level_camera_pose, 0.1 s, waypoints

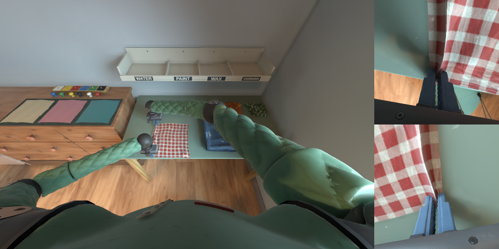R -259 847 660, -1 100 0, -100 -1 0, 6. L -248 847 373, -1 100 0, 100 1 1, 5. Base. Head 0 52. Camera 1620, 0 79 61, 100 0 0
R435712415499600500400499500006 L438712343499600500600501501005 B500500500 E500500

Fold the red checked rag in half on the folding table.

R435712415499600501400499500003 L438712343499600500600501500002
